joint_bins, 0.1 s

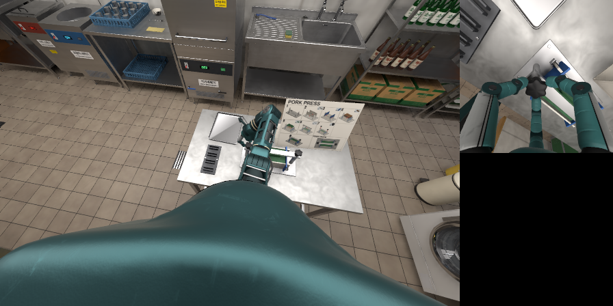R joints 10 38 58 39 -111 75, 558 -14 142, 0 1 -100, 25 -97 -1, 36, tips 0 -25 153, 24 14 152, -23 13 152. Torso joints 838. Base. Camera 94 11 865, 47 8 -88, 17 -99 0

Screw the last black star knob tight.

128 128 128 128 128 128 51 128 126 128 126 127 128 130 127 128 128 128 128 128
